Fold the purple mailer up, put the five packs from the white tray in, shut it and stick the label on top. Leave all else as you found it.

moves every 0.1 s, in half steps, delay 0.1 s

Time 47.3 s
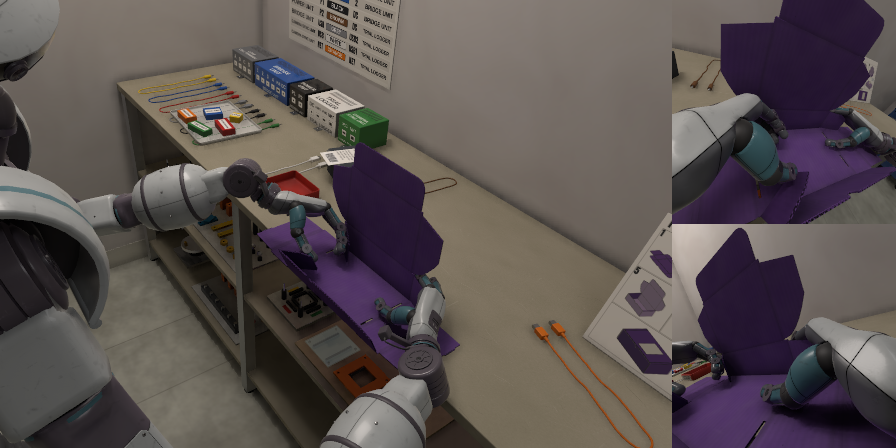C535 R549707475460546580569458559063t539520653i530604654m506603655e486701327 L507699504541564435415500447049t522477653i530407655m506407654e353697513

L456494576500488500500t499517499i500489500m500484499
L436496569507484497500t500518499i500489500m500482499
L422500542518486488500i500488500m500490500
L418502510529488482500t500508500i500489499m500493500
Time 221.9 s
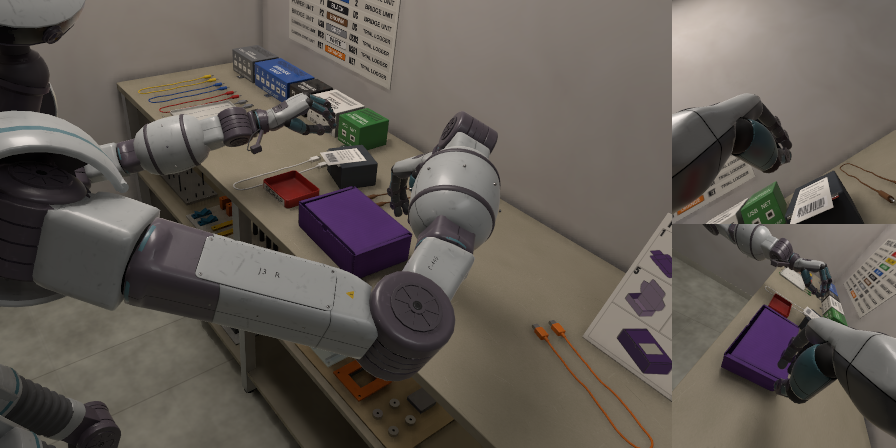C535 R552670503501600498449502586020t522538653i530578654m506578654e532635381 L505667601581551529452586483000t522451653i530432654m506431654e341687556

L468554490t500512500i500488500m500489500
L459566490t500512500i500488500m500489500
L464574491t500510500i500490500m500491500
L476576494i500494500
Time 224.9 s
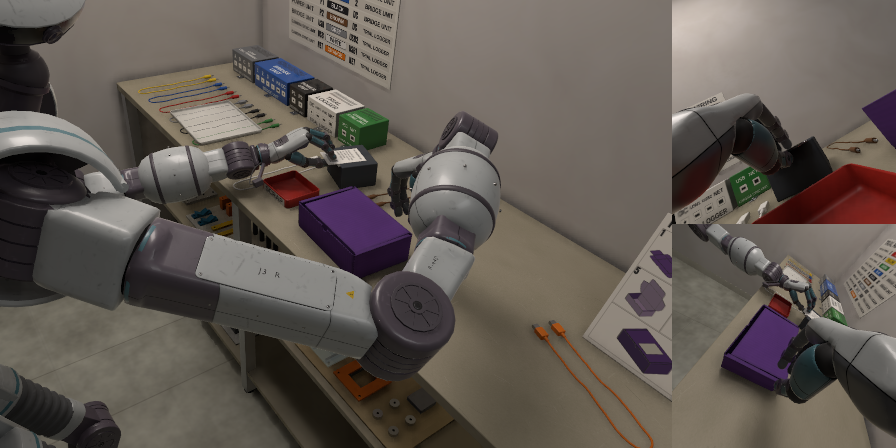C535 R552670503501600498449502586020t522538653i530578654m506578654e532635381 L506692602581550529453586483004t521455653i530431655m506430654e343698545

Lt500501500i500500499m500504500
Lt500496498i500505498m500501499
Lt501485495i499511496m500503498
Lt503474490i499517493m500506496
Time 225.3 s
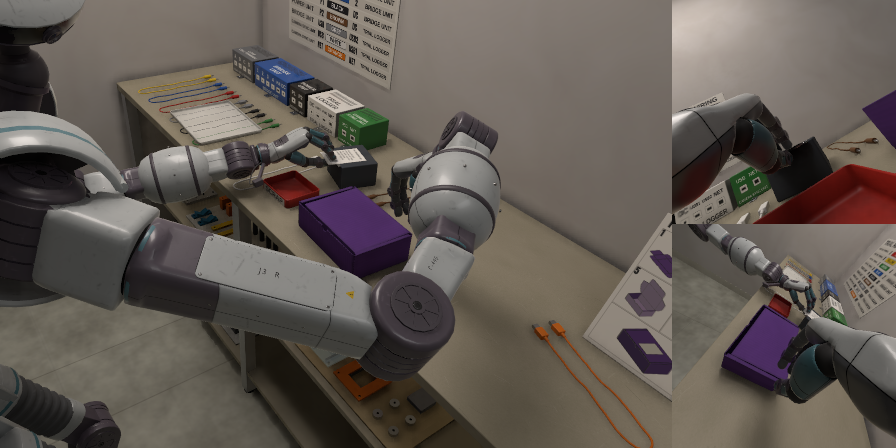C535 R552670503501600498449502586020t522538653i530578654m506578654e532635381 L506692602582550529453587483001t521454653i530433655m506432654e343698545

Lt503473490i499520492m500508496
Lt503476490i499520491
L500504500m501508496
L500500500t503478491i498521491
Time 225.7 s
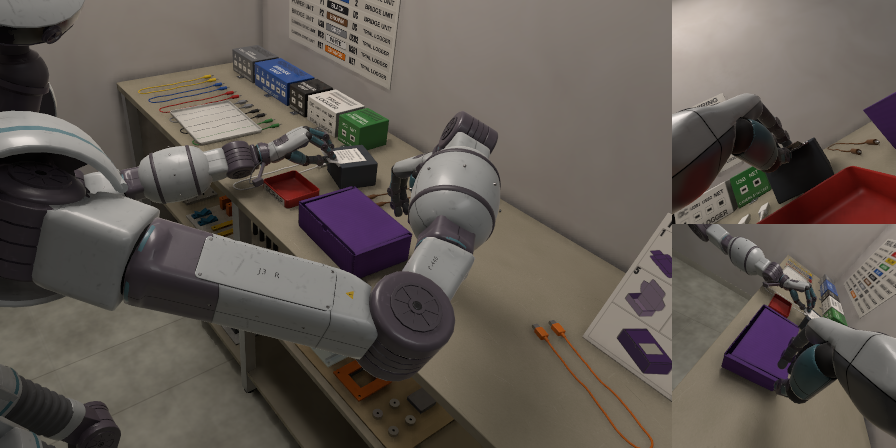C535 R552670503501600498449502586020t522538653i530578654m506578654e532635381 L506691602582550529453587483000t521449652i530433655m506432654e343698545

L500492500
L500482500m500508496
L498468500
L498446498
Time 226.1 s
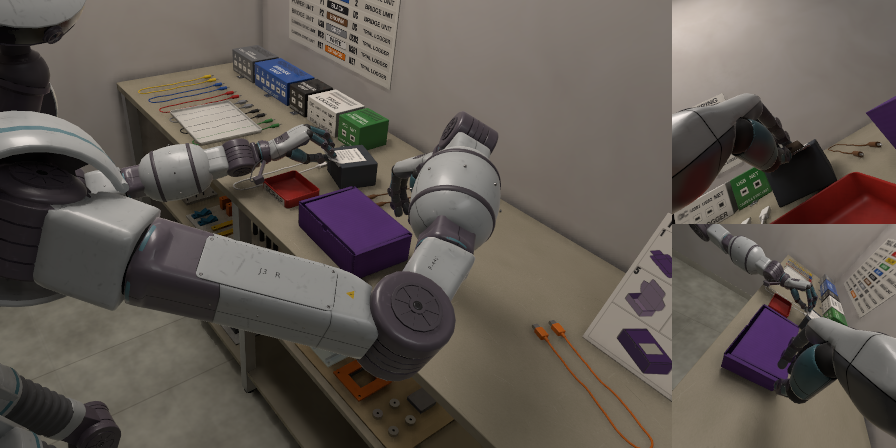C535 R552671503501600498449502586020t522538653i530578654m506578654e532635381 L507689602582550529453587483000t521449652i531435655m506433653e343697546

L496428499
L500420498
L500424500
L502436500
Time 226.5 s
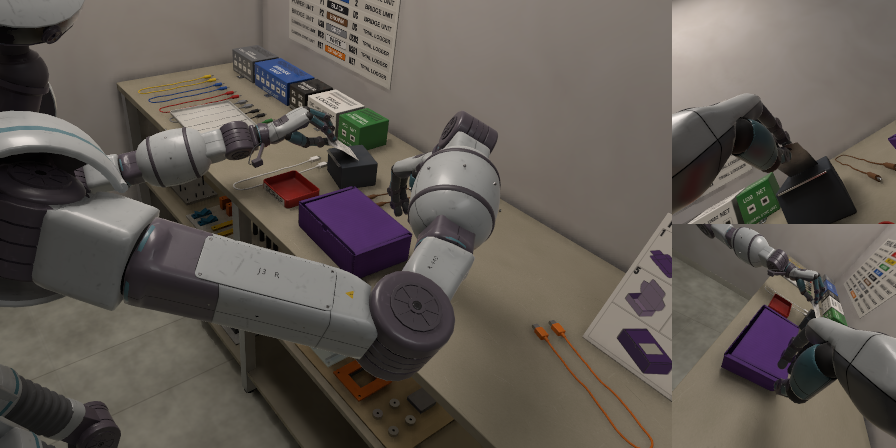C535 R552670503501600498449502586020t522538653i530578654m506578654e532635381 L506675602581550529453587483000t521449652i531435655m506433653e342692552

L500452502
L500474500e495480517
Le496490509
L500498500
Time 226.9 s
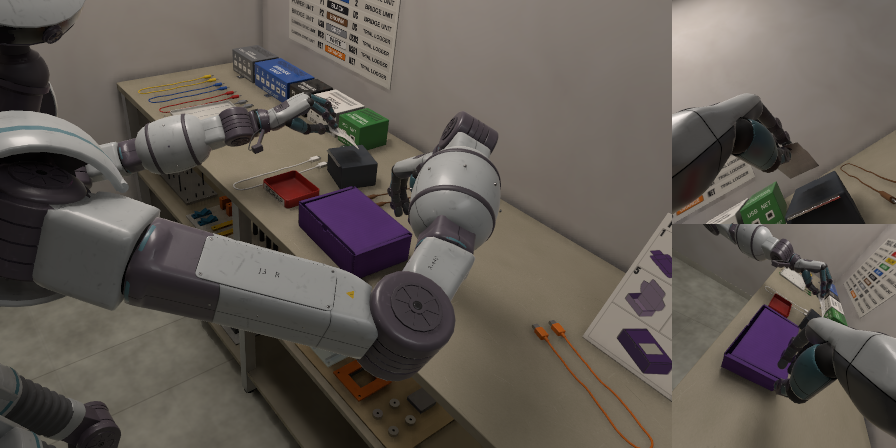C535 R552670503501600498449502586020t522538653i530578654m506578654e532635381 L506667602581550529453586483000t521449652i531435655m506433653e341687557

hold
hold
hold
R504516520 L507500472500498500500
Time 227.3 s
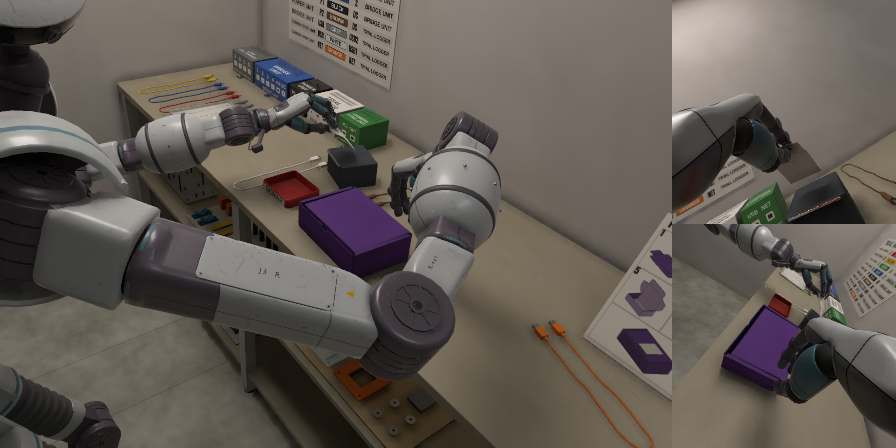C535 R552670503501600498449502586020t522538653i530578654m506578654e532635381 L506667602581550529453586483000t521449652i531435655m506433653e341687557

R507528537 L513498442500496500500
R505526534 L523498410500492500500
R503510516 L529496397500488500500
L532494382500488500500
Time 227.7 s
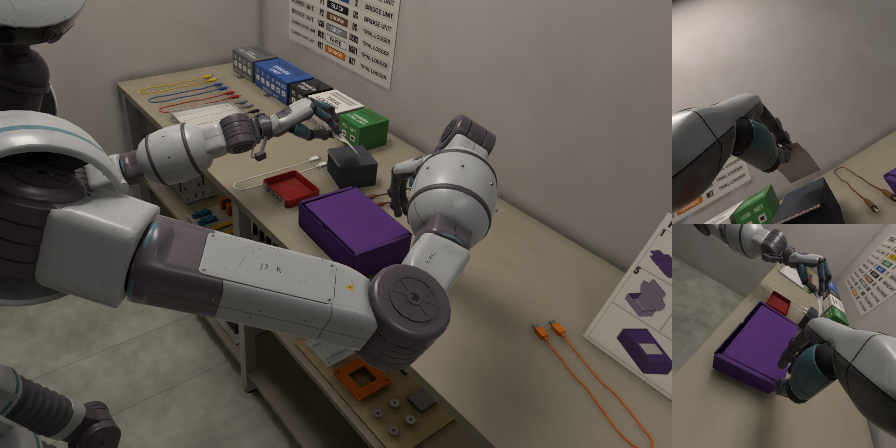C535 R553674509501600498449502586020t522538653i530578654m506578654e532637387 L509667590580550532453586481000t521449652i531435655m506433653e345693551

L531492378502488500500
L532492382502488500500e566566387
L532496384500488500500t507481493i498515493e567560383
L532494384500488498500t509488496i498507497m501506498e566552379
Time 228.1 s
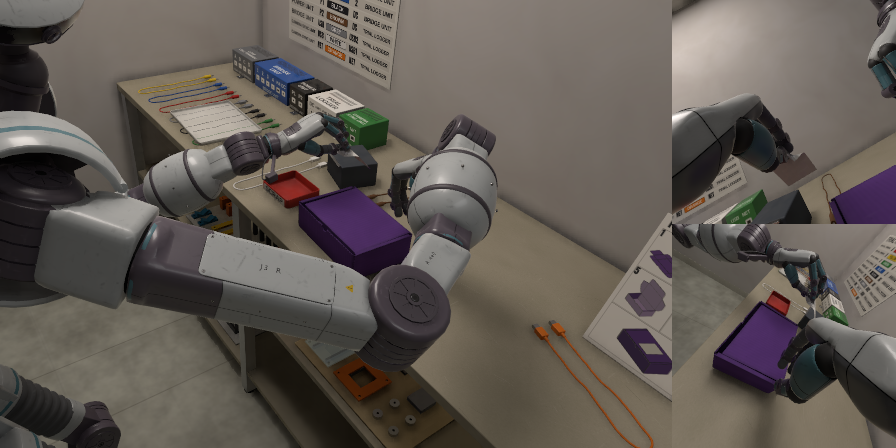C535 R553674509501600498449502586020t522538653i530578654m506578654e532636387 L516665566577550539455587478000t517447651i530442652m506433653e357708530

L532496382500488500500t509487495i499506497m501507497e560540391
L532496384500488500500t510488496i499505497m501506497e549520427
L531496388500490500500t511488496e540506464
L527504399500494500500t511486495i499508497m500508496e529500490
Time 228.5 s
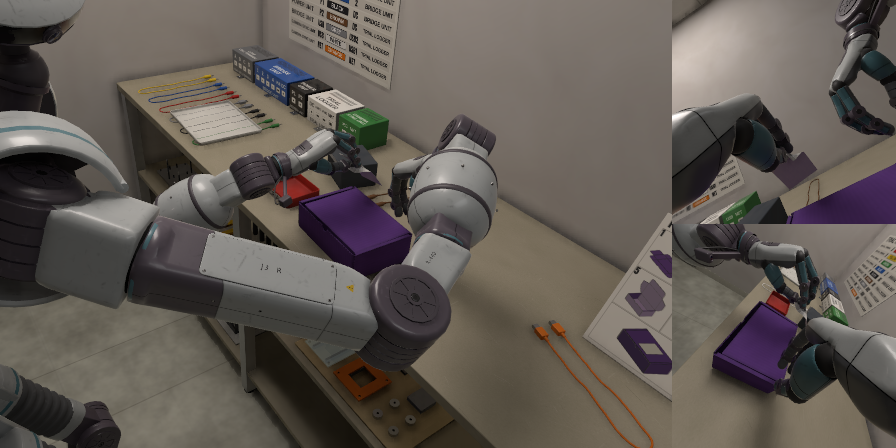C535 R553674509501600498449502586020t522538653i530578654m506578654e532636387 L522664543574550545457587474000t516447651i530441652m506433654e369716509

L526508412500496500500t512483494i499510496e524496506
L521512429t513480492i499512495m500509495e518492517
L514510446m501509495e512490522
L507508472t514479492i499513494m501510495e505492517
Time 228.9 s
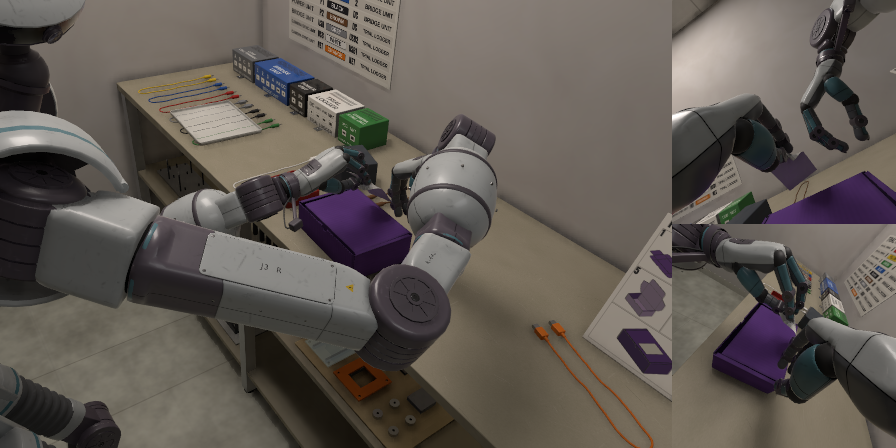C535 R553674509501600498449502586020t522538653i530578654m506578654e532636387 L527666527573550547458587473000t516447651i530441653m505434653e374716509

R500500500
L500500500t514481493i499511495
L500500500t514486496i499507497m501508497
hold
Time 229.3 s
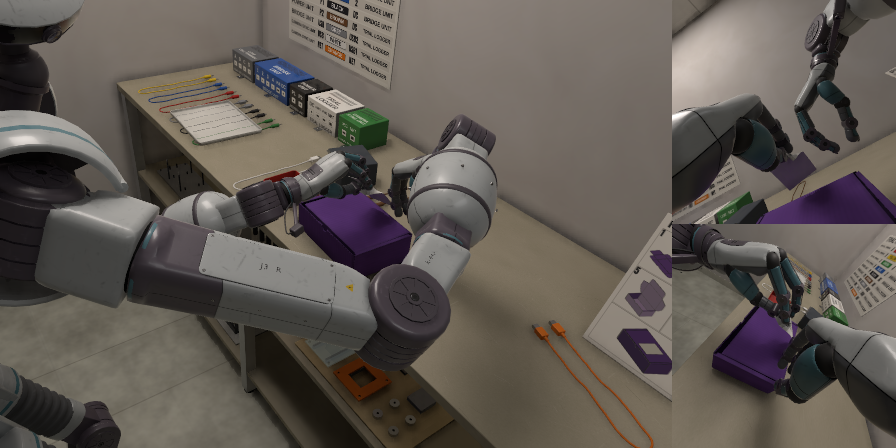C535 R553674509501600498449502586020t522538653i530578654m506578654e532636387 L527666524573550547458587473000t516447651i529440653m505434653e375715511

L498506498t515486495m501508496
L491516496
R497500505 L489528494
R491502514 L489534494
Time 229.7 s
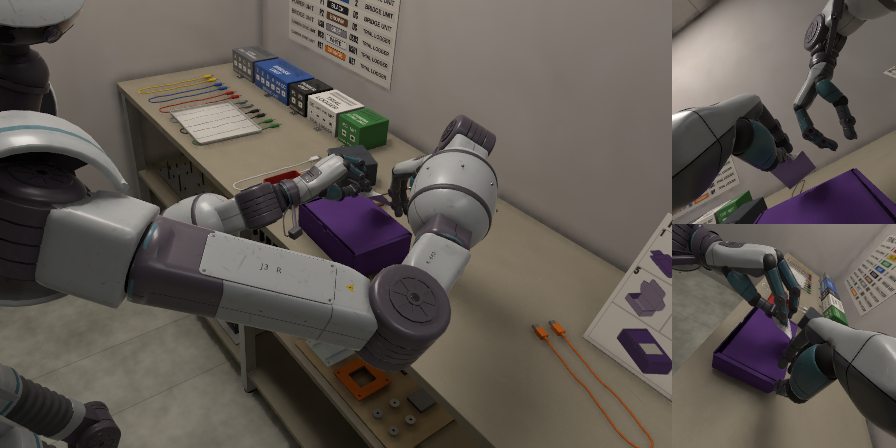C535 R553674509501600498449502586020t522538653i530578654m506578654e532636387 L526668524573550547458587473000t516447651i529440653m506434654e374715510

R481506528 L489536494
R470512543e499502529 L486534491e473508489
R463514552 L484532489
R462512556 L482532489
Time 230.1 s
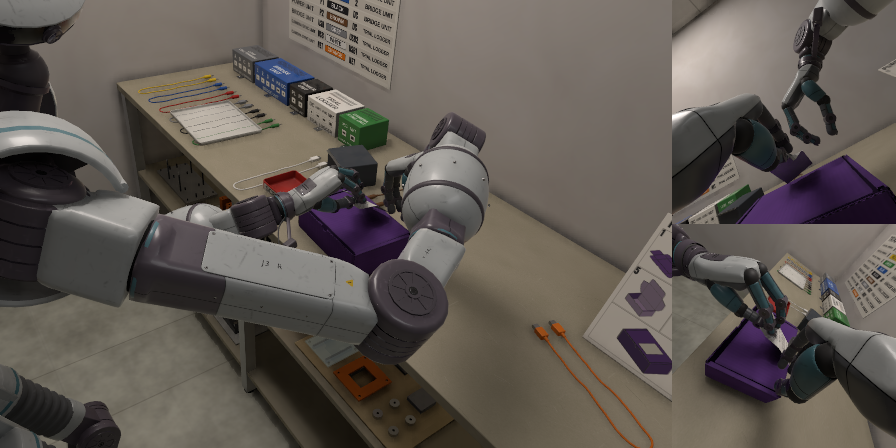C535 R549676515501600498449502586020t522538653i530578654m506578654e532637391 L524675522573550547458587473000t516447651i529440653m506434654e369717507

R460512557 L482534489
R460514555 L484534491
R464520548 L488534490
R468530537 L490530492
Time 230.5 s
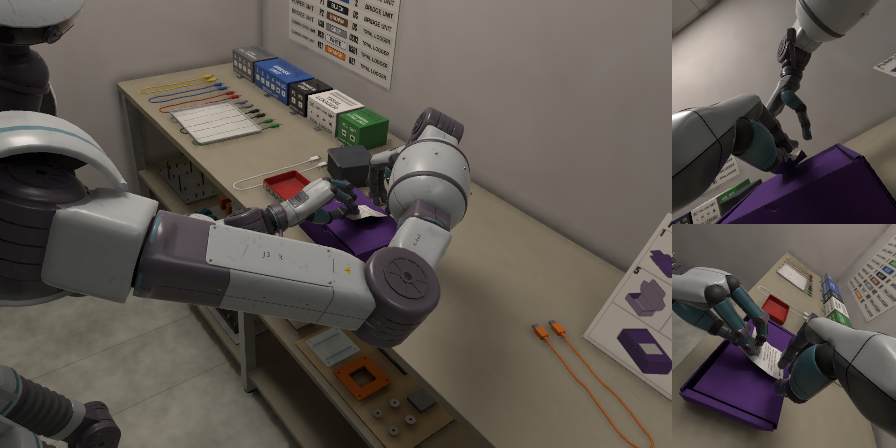C535 R541679526501600498449502586020t522538653i530578654m506578654e531639400 L520682520573550547458587473000t516447651i529440653m506434654e363719503

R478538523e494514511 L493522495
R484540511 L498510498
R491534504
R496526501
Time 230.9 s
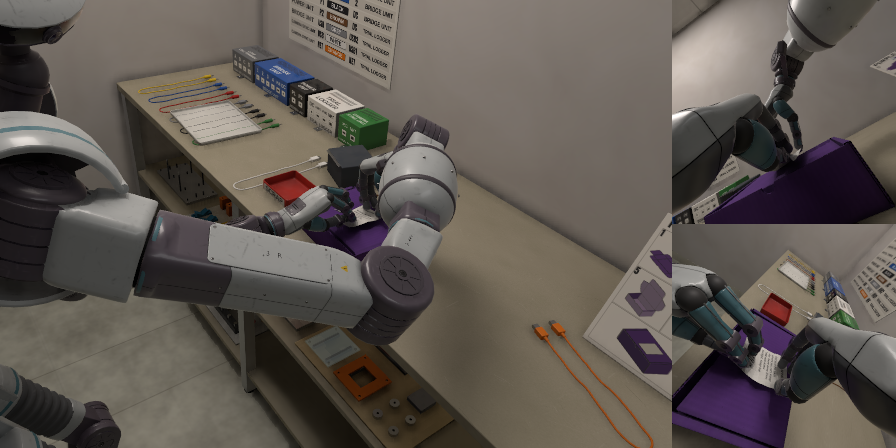C535 R537686530501600498449503586020t522538653i530578654m506578654e529642404 L519686519573550547458587473000t516447651i529440653m506434654e360720500

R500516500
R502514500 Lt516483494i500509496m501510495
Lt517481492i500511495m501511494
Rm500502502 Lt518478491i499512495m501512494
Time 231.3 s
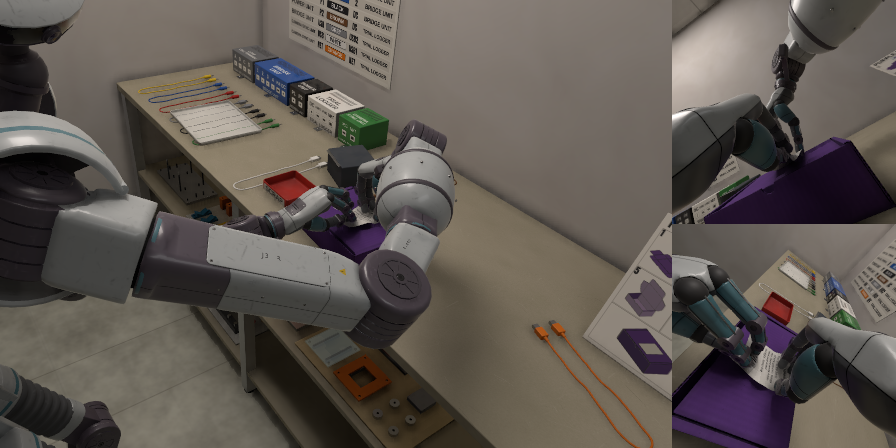C535 R536688531501600499449502586019t522538653i530577654m506577653e529643403 L519686519573550547458587473000t517447651i530440653m506434654e360720501

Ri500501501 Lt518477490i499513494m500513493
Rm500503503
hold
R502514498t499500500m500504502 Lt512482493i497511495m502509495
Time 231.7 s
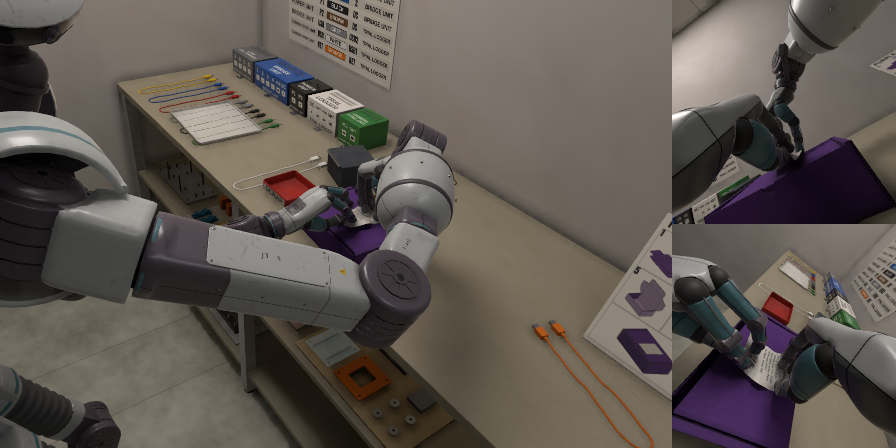C535 R536688531501600499449502586019t522537653i530577655m506576654e529643404 L519686519573550547458587473000t519447651i533442653m504434654e360720501

Ri500503500m500505502 Lt503494498i497504498m501503498
R502512498 L500498498t499501500i499499500m501500500
Rt499500501m500505503 L500496498m500499500
Ri500502501m500505503 L498494498t500501500i500499500
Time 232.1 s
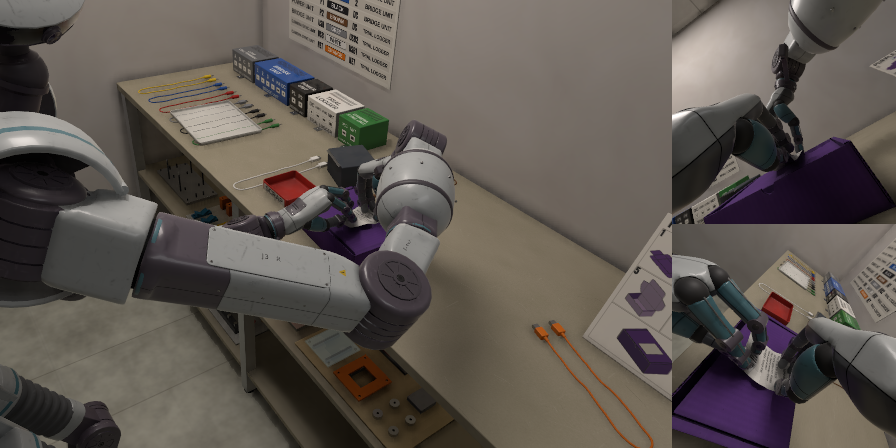C535 R536688531501600499449502586019t522538653i530578654m506577654e529643403 L519686519573550547458587473000t517448651i532440653m505432654e360720501

Rm499505503 L498494498t501501500i500499500m500499500
Rm499506502 L495494497t501503500i500497500m500497500
Rt499499500 L489494494t503508500i501487502m500493500
L481494487t504514500i499481501m500490500e482498503
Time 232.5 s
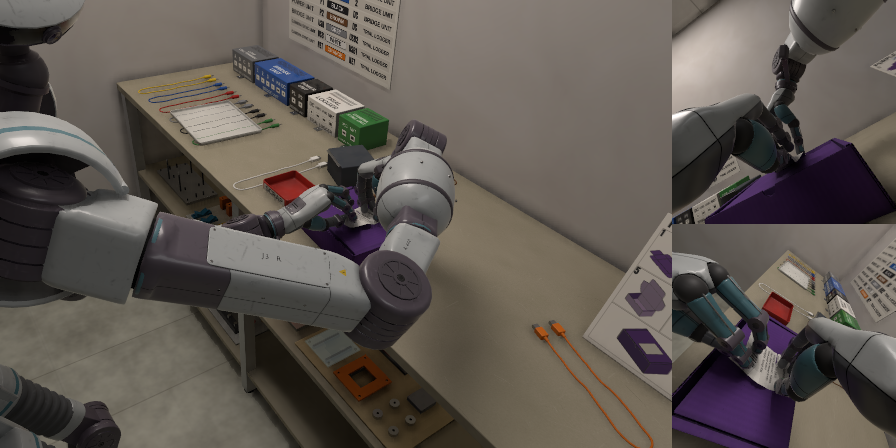C535 R536688531501600499449502586019t522538654i530579655m506578654e529643403 L519685519573550547458587473000t517451652i532438653m505430654e360720501

L474496481t506517501i499483501m500491501
L469496477t506515501i498491500
Rm500501501 L462504475t502505501m501497500
Rt499500499i499500500 L461506475t500498501i499500500
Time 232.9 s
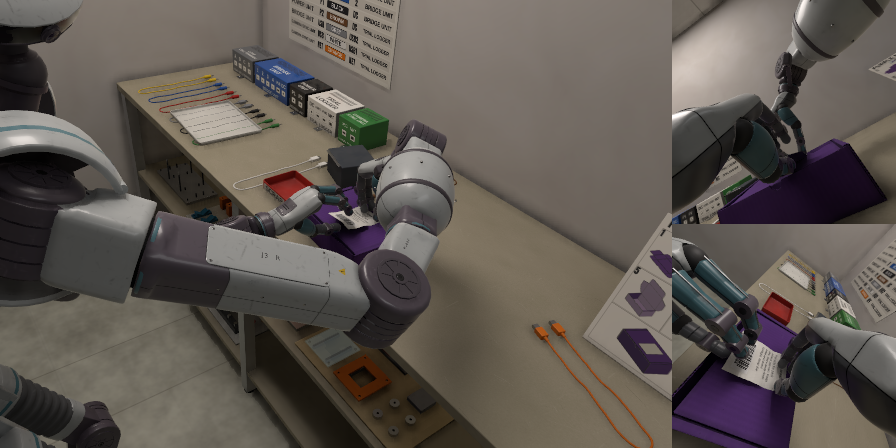C535 R536688531501600499449502586022t521538654i530579655m505581655e528643403 L513684515573550547458587473029t523469653i531420655m505421655e356720500

Rm500500501 L451516469t499494500i499500500e447504480
L446522464t499497500
Ri500501500 L453540470
Rm501501500 L474556481
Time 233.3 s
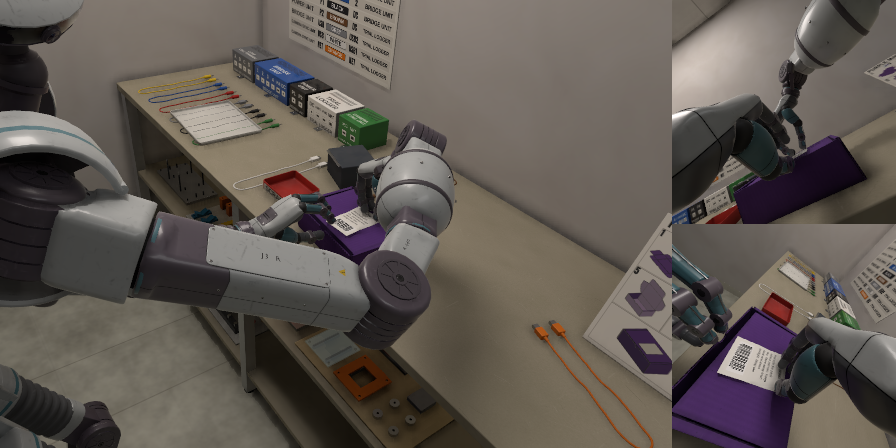C535 R536688531501600499449501586020t521538653i529578655m505579655e528643403 L503687509573550546458587473024t522464653i530420655m506419654e346721496

Rt501500500 L495568495e472500483
Rm501500500 L511568504
R499510496 L519544513
R495510493t501503499i500498499m500498499 L519520513
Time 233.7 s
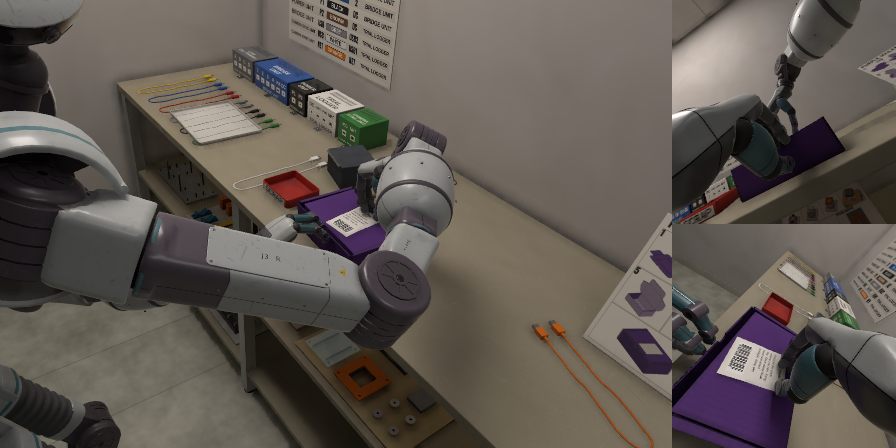C535 R536688531501600499449501586021t521538653i530578654m506579655e528644403 L502700508573550547458587473024t521464653i530420655m506419654e339721491

R485510487t501507499i500495499m500497499 L514502509
R476508480
R469508477t501507498i500495499m500497499 Li500498501
R464508474t500504499 Li500497501m499499501
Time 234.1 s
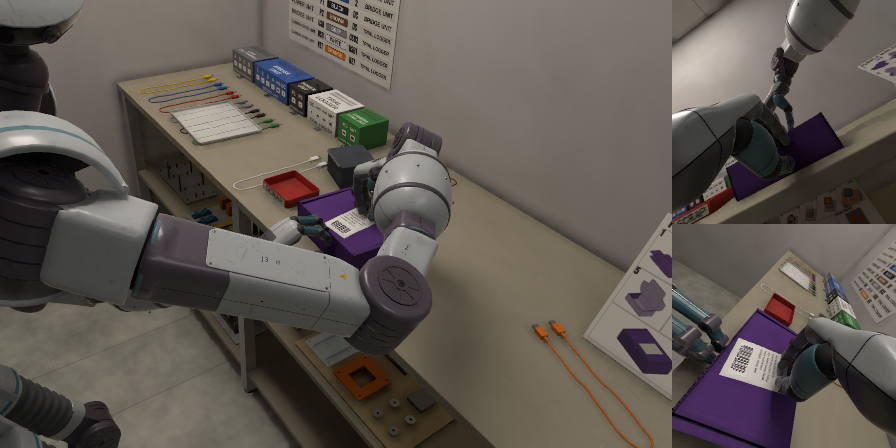C535 R533688529502600499450502587013t522544652i529574653m505580655e529644401 L504700509574549546459587473021t521464653i530423654m506421653e341721491

R458510472t499493502i500505502m501498500 Li500495501m499497502
R462508475i501508502 Li500495501
R465508478t499491502i501508502m501501501e501500473
R467508478t499494501i501508502 Lm500497502
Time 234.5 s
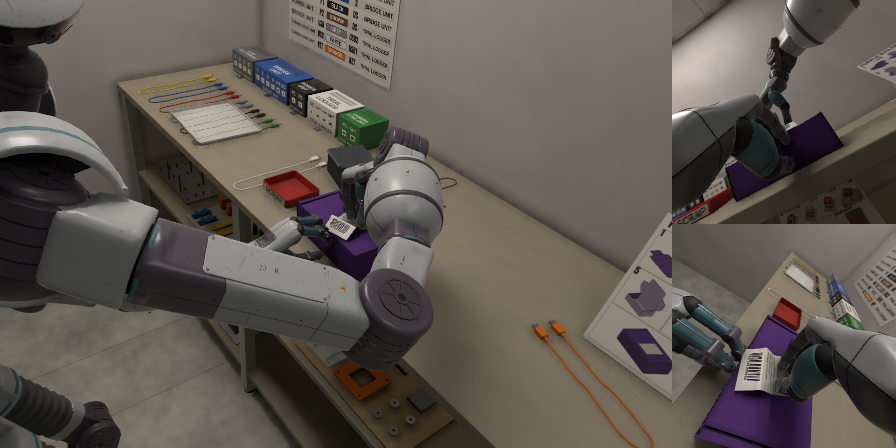C535 R526688524502600499450502586016t521540653i530574654m506578655e529645395 L504700509573549547458587473022t521464653i530421654m505421654e341721491

R465508476i500508502 Li500496501
R465510476t500499500m500499500 Li500496501
R472510481t501501500i500508502 Li500496501m500497501
R481510485 L503500504m500497501
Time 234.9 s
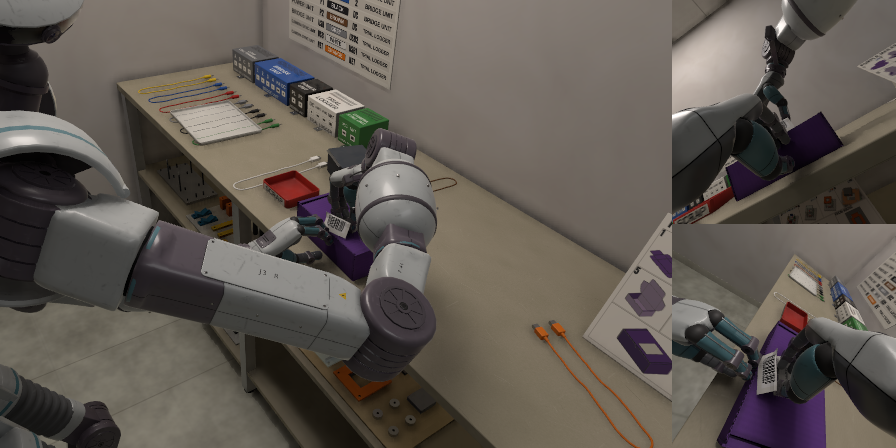C535 R520688520502600498449502586021t520536653i530576654m506580655e529645390 L504701509573550547458587473023t521464653i530420654m506420655e341721491

R488510492t501502500i500508502m500498499 Lt500501500
hold
Rm500497499
Ri501508502
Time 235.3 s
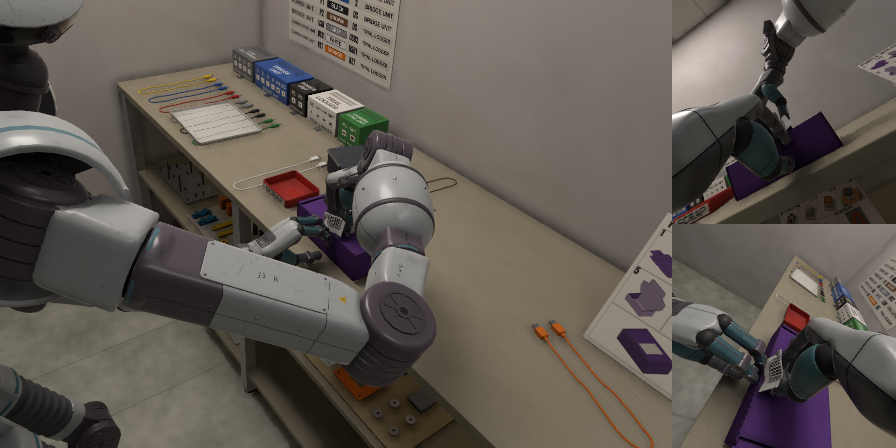C535 R518688519501600498449502586021t521537653i529577654m506580655e529646388 L504701509573550547458587473024t521465653i530420655m506420655e341721491

hold
R498508500i501509503m500496499
R503508504 Lm500497500
R509508506m500496498
R518508511i501510502m500496498
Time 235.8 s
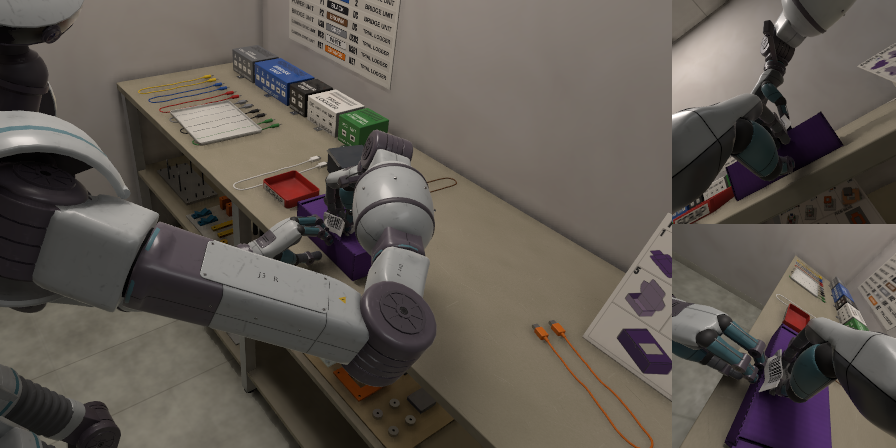C535 R518688519501600498449502586020t521538653i530577655m506580655e529646389 L504701509573550547458587473025t521465653i530419655m506420655e341721491

R525508515m500495498
R528508517 Li500501500m500501500
R528508517 Li500503499m500502499
R528506517m501495497
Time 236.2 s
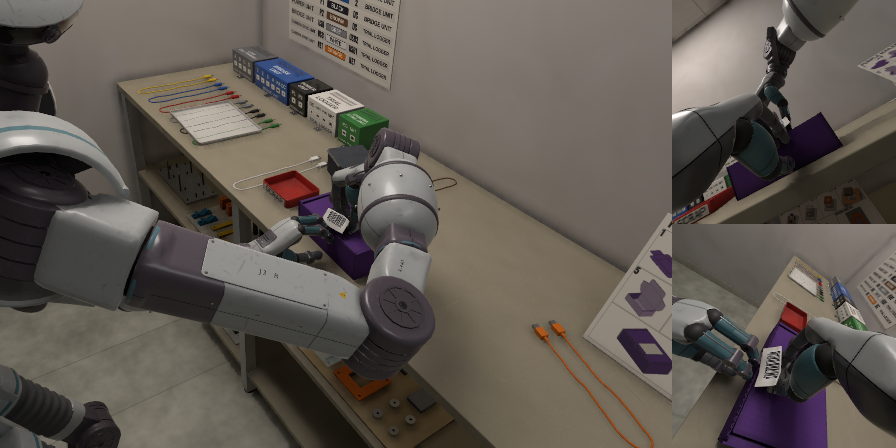C535 R522688521500600498449502586020t521538653i530579655m505579655e529646392 L504700509573550547458587473027t521465653i530417655m506417655e341721491

R530506517
R530506517 Lm500501500
R530508517e503492516
R529508515i499505501m500495497
